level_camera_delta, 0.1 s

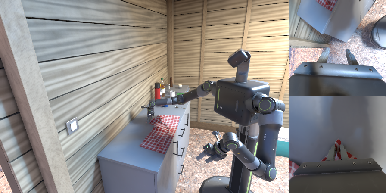R -15 815 1516, -25 97 1, 2 0 100, 16. L 293 670 754, -48 81 34, 87 47 12, 55. Camera 830, -2 34 94, 100 6 0

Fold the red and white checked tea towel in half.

R500502501500500500492 L500500500
